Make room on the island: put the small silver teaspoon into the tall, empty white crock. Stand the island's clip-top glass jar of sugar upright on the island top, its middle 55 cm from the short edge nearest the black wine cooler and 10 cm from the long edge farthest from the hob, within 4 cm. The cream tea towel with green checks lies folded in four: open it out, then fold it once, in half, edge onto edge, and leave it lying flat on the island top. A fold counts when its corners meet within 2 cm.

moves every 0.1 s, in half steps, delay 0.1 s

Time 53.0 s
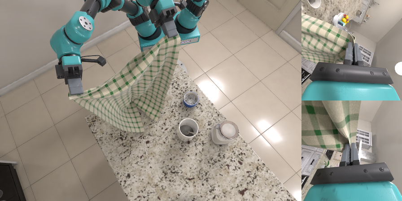C567 R430623313527504404539408507003 L511624365535536414529408473003

R509430486468496484500 L510430482468502487500
R507438487469496485500 L510436485470500490500
R506448489475496488500 L510448487475500491500
R506460492480496491500 L509460489480500491500
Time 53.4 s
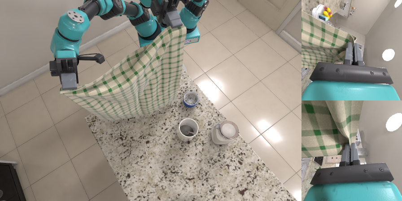C567 R431611310528482406529408526003 L513611362537516409522403491003

R504472496486498494500 L504472493487500496500
R501482496490500496500 L501484496492500497500
L501492499
hold
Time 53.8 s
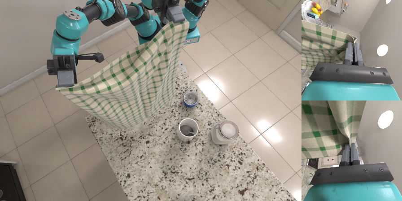C567 R432605309528473408525410535003 L514606361537507408518402500003

hold
hold
hold
hold
